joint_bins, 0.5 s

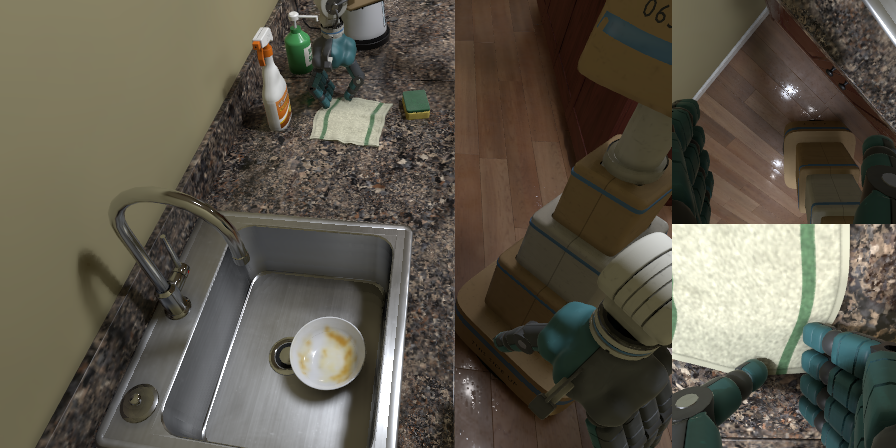R joints 2 64 69 -115 83 -154, 367 -691 899, 0 0 -100, 72 -70 0, 34, tips 0 -31 180, 43 29 183, 14 29 183, -14 29 183, -43 29 183. L joints 53 15 63 18 -114 99, 652 242 1037, 0 0 -100, 0 -100 0, 156, tips 0 97 180, 43 -93 183, 14 -93 183, -14 -93 183, -43 -93 183. Torso joints 629. Camera 974 258 1650, -32 -56 -77, -81 58 -8

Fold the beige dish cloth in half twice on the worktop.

127 129 129 129 128 128 51 128 130 128 128 127 128 128 127 128 128 127 128 128 127 128 128 128 128 128 128 128 255 128 128 128 128 128 128 128 128 128 128 128 128 128 128 128 128
